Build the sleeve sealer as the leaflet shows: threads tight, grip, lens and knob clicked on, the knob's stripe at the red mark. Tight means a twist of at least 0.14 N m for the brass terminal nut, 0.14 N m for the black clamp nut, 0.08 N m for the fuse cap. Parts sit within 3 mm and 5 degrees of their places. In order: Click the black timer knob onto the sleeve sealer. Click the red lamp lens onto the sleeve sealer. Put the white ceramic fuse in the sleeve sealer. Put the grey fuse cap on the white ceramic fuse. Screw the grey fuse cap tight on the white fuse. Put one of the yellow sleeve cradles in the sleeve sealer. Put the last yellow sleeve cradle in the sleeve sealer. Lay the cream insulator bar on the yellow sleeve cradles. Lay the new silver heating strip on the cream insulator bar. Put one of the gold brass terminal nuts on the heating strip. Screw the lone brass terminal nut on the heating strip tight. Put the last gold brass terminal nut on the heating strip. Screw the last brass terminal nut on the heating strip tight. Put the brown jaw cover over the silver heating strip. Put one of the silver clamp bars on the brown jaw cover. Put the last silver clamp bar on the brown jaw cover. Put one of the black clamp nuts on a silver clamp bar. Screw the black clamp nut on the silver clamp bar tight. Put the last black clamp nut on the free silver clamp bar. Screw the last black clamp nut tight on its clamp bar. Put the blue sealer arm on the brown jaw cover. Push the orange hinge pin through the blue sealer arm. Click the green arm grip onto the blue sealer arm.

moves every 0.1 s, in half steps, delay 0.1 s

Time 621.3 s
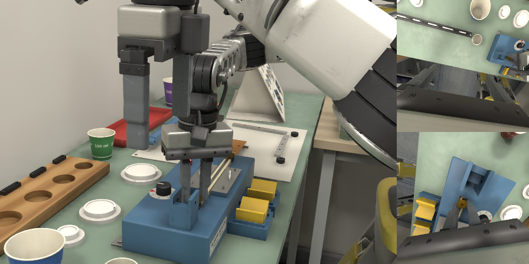C519 R503593430500600500404500474020e527537498 L493541369500600500531500595110e537518322

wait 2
R500500500500502500500
R502500499500506500500
R502500499500508500500
R502500499500508500500
R502500499500508500500
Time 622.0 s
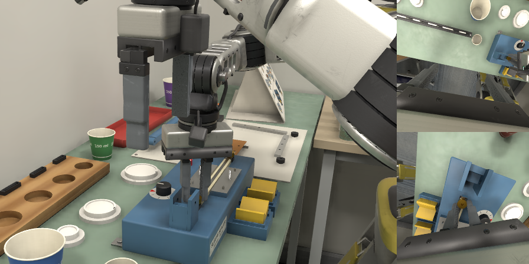C519 R503593430500600500403500478020e527537498 L493541369500600500531500595110e537518322

R503500501500508500500
R503500501500508500500
R502500499500508500500
R502500499500508500500
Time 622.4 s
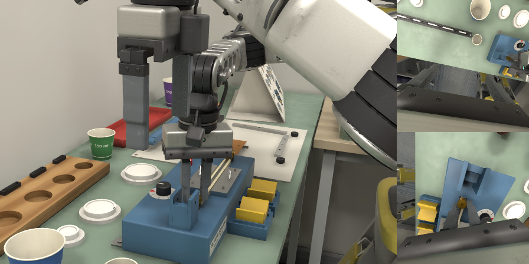C519 R503593430500600500402500482020e527537498 L493541369500600500531500595110e537518322

R502500499500508500500
R502500499500508500500
R502500499500508500500
R502500499500506500500
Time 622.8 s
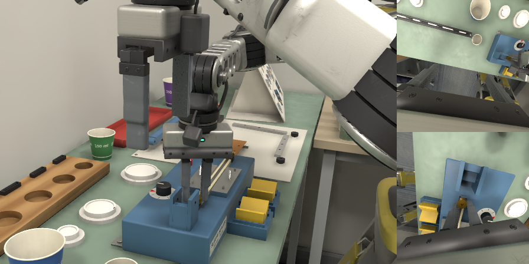C519 R503593430500600500401500487020e527538498 L493541369500600500531500595110e537518322

R502500499500504500500
R502500499500504500500
hold
hold
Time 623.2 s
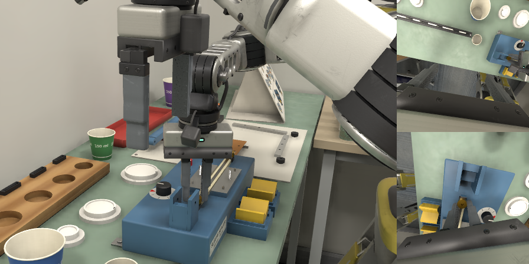C519 R503593430500600500401500490020e527538498 L493541369500600500531500595110e537518322

R500500500500504500500
hold
R500500500500504500500
hold
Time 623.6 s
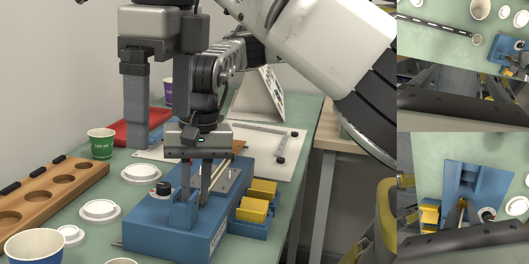C519 R503593430500600500400500491020e527538498 L493541369500600500531500595110e537518322

R500500500500504500500
hold
R500500500500504500500
R500500500500504500500
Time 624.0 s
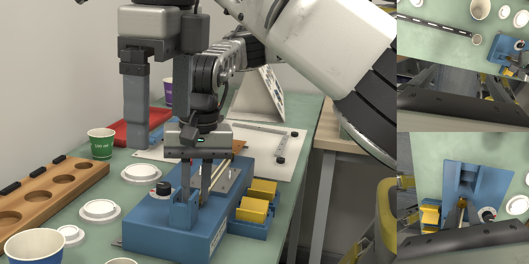C519 R503593430500600500400500493020e527538498 L493541369500600500531500595110e537518322

R500500500500504500500
R500500500500504500500
R500500500500504500500
R500500500500504500500
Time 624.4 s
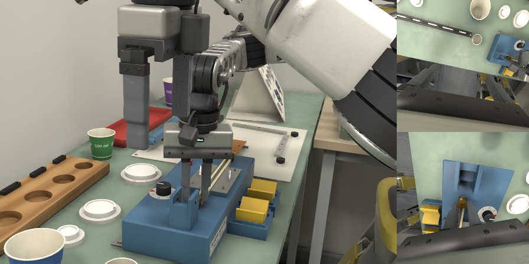C519 R503593430500600500400500495020e527538498 L493541369500600500531500595110e537518322

R500500500500504500500
R500500500500504500500
R500500500500504500500
R500500500500504500500
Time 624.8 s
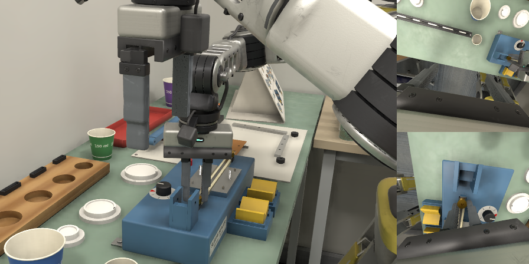C519 R503593430500600500400500496020e527538498 L493541369500600500531500595110e537518322

R500500500500504500500
R500500500500504500500
R500500500500504500500
R500500500500504500500
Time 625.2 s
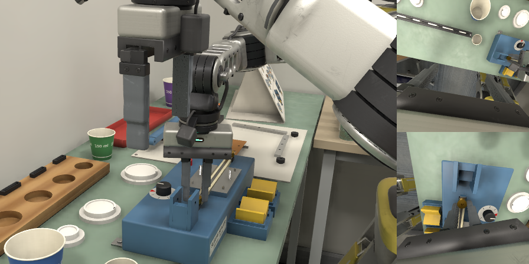C519 R503593430500600500400500498020e527538498 L493541369500600500531500595110e537518322

R500500500500504500500
R500500500500500500500
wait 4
R500500500500498500540
R500500500500498500540
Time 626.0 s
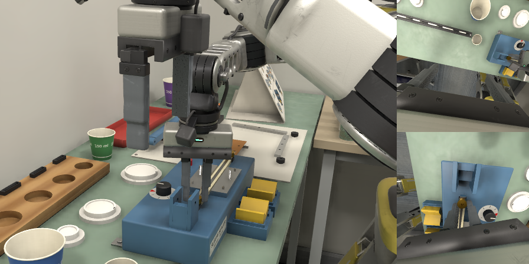C519 R503593430500600500400500499020e527538498 L493541369500600500531500595110e537518322

R500500500500500500540
R500500500500500500537
hold
hold
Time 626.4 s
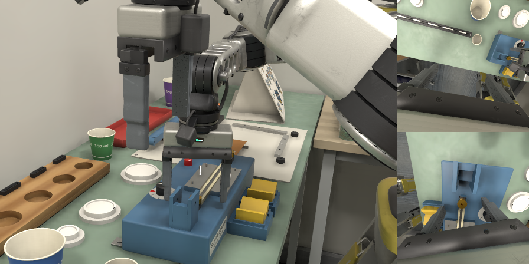C519 R503593430500600500400500499096e527538498 L493541369500600500531500595110e537518322

R500492500
R500476500
R499460507
R502452529500504500500
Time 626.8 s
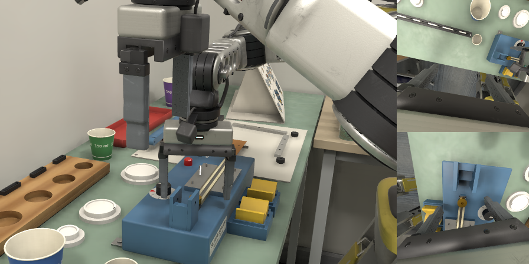C519 R503589430500600500400500498096e526535499 L493541369500600500531500595110e537518322

R506458554500508500500
R512476575500510500500
R514492587500510500500
R516498591500510500500
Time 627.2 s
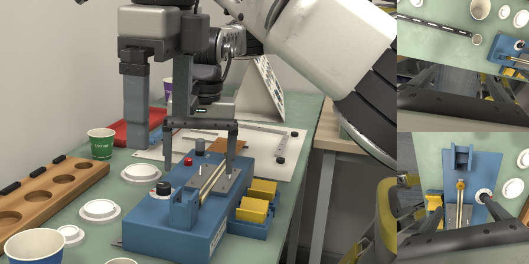C519 R505583440500600500400500503096e527533509 L493541369500600500531500595110e537518322

R516498591501512497500
R514500590501512497500
R512500591502512499500
R512500591502512499500
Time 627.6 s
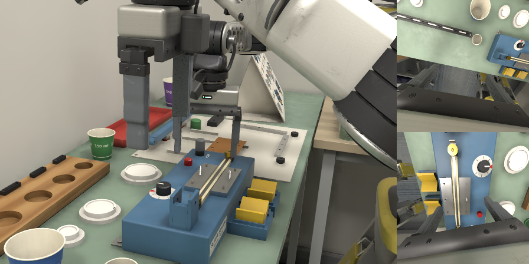C519 R508582460500600500401500511096e533533527 L493541369500600500531500595110e537518322

R513500588500510500500
R513502588500510500500
R514502590502512499500
R512500591502512499500
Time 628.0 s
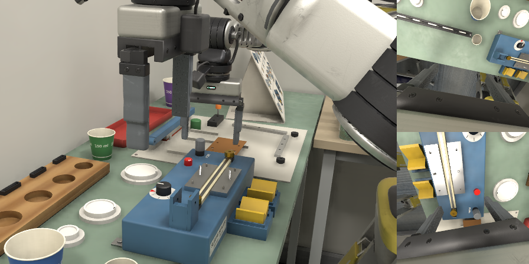C519 R511582481500600500402500520096e546533547 L493541369500600500531500595110e537518322

R512500591500510500500
R512500591500512500500
R512504591502512499500
R515510589502508499500
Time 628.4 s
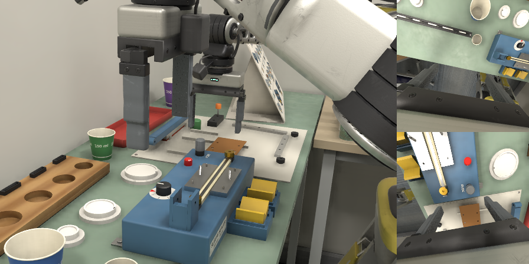C519 R514582501500600500404500529096e560533558 L493541369500600500531500595110e537518322

R518520585500504500500
R519528583
R519534583
R520538580
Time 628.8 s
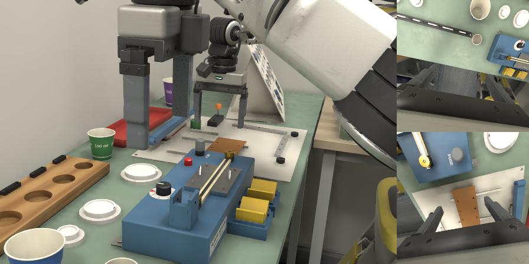C519 R517587519500600500405500531096e575534565 L493541369500600500531500595110e537518322

R517544570
R514552547
R507554526
R503546510
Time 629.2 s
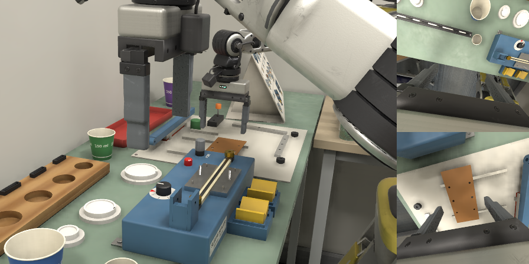C519 R520595531500600500405500531096e583535568 L493541369500600500531500595110e537518322

R501530502
R502516499
R502508499
hold
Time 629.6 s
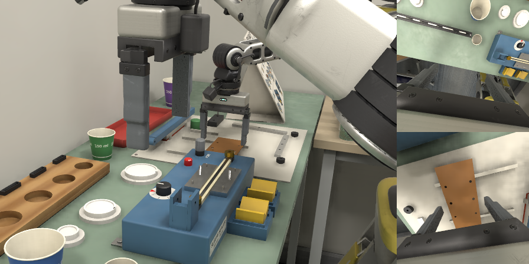C519 R521603532500600500405500531096e583538567 L493541369500600500531500595110e537518322

R500500500
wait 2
R500508500500502500500
R500516500
R500522500500502500500
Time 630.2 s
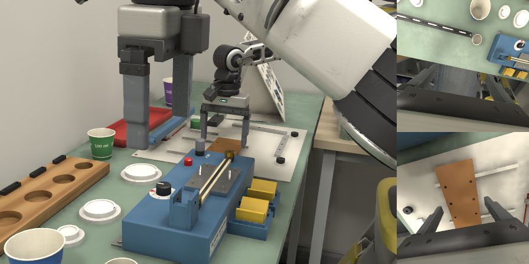C519 R521603532500600500405500532096e583538567 L493541369500600500531500595110e537518322

R499520498
R501516497
R502510499
R501506502
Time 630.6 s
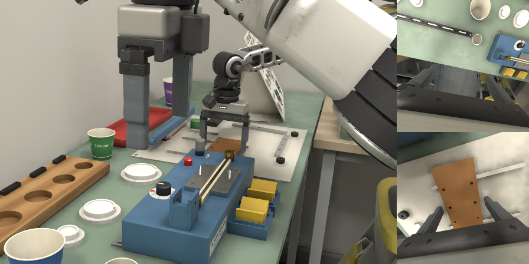C519 R521608532500600500406500533096e583540567 L493541369500600500531500595110e537518322

R500504500
R500502500
hold
hold
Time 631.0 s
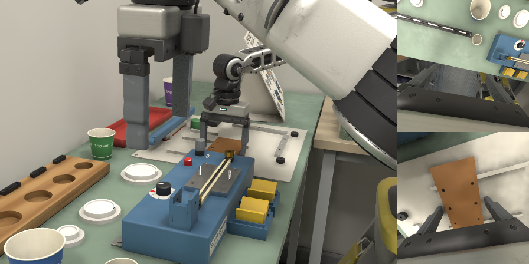C519 R521609532500600500406500533096e583540567 L493541369500600500531500595110e537518322

R500500500500500500482
hold
hold
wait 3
R500480500
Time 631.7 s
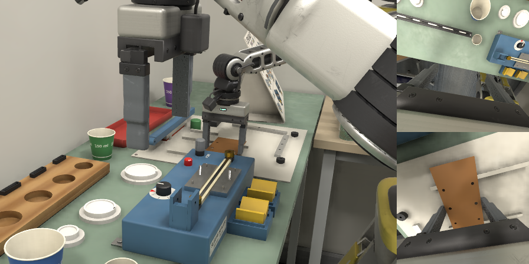C519 R521609532500600500406500533082e583540567 L493541369500600500531500595110e537518322

R500456500
R501432497
R501418493
R500412487
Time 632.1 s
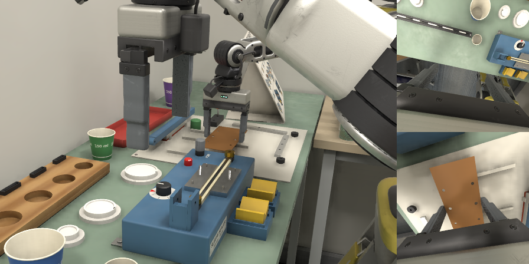C519 R521598532499600500406499533082e584537568 L493541369500600500531500595110e537518322

R499418473e481470499
R495438448
R490462426
R490482413
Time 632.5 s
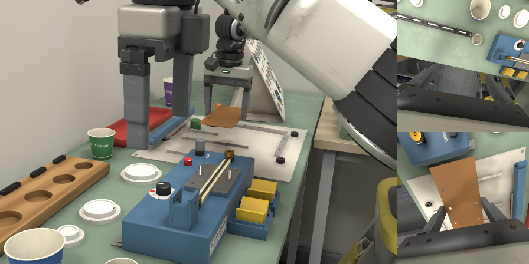C519 R521583524500600500406499533082e580532567 L493541369500600500531500595110e537518322

R489494411
R490500413
R491500414500498500500
R490500413
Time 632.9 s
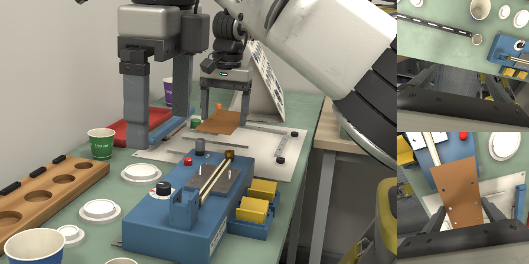C519 R518581505500600500406500533082e566533561 L493541369500600500531500595110e537518322

R489498411
R488498409
R487500407e434496440
R487502407
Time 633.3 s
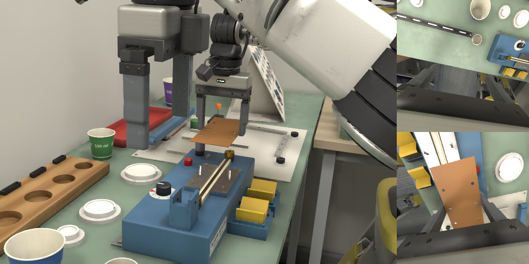C519 R516581486500600501405500532082e551534551 L493541369500600500531500595110e537518322

R487502407498498501500
R488502409
R490500413
R493508427
